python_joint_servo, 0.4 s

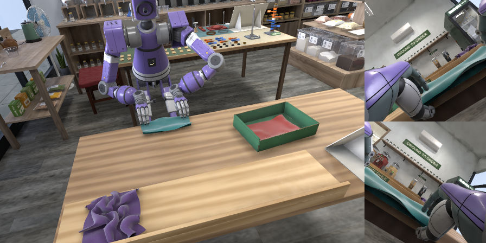R joints 25 26 -39 116 -65 -45 80, 499 -100 2, 77 0 -64, 64 0 77, 34, tips 15 22 124, 21 71 125, 4 70 125, -13 72 122. L joints 90 36 -120 115 -41 -96 117, 499 90 1, 76 0 -65, -65 0 -76, 36, tips 15 -21 124, 21 -71 126, 4 -72 125, -13 -72 122. Torso joints 380. Base. Camera 1483 -79 658, -81 14 -57, 22 97 -7
right.servo_j([0.434, 0.453, -0.683, 2.021, -1.131, -0.789, 1.405])
right.gripper.move(0.034)
right.move_thumb(0.015, 0.022, 0.124)
right.move_index(0.021, 0.071, 0.125)
right.move_middle(0.004, 0.070, 0.125)
right.move_ring(-0.013, 0.072, 0.122)
left.servo_j([1.573, 0.620, -2.096, 2.014, -0.709, -1.680, 2.043])
left.gripper.move(0.036)
left.move_thumb(0.015, -0.021, 0.124)
left.move_index(0.021, -0.071, 0.126)
left.move_middle(0.004, -0.072, 0.125)
left.move_ring(-0.013, -0.072, 0.122)
torso.move(0.380)
base.move(0.000, 0.000, 0.000)

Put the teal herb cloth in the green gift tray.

right.servo_j([0.430, 0.456, -0.681, 2.040, -1.125, -0.793, 1.392])
right.gripper.move(0.022)
right.move_thumb(0.015, 0.032, 0.122)
right.move_index(0.021, 0.065, 0.124)
right.move_middle(0.004, 0.066, 0.124)
right.move_ring(-0.013, 0.064, 0.122)
left.servo_j([1.581, 0.630, -2.090, 2.037, -0.706, -1.683, 2.029])
left.gripper.move(0.024)
left.move_thumb(0.015, -0.026, 0.124)
left.move_index(0.021, -0.065, 0.125)
left.move_middle(0.004, -0.068, 0.125)
left.move_ring(-0.013, -0.065, 0.122)
